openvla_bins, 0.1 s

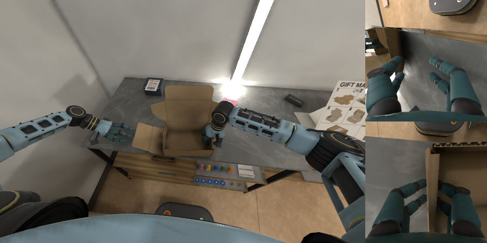R 144 99 656, -3 60 80, -100 -5 0, 3, tips 18 -4 127, 19 15 129, -19 16 129, -19 -3 129. L -292 76 653, 71 45 55, -71 41 58, 52, tips 19 14 131, 19 -54 131, -19 -55 131, -19 14 131. Base. Head 7 53. Camera 614, 0 -60 -80

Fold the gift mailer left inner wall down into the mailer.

128 128 128 128 128 128 0 128 128 128 128 128 128 128 128 128 128 128 128 133 130 130 128 128 128 118 128 128 128 128 128 128 128 128 128 128 128 128 128 128 128 128 128
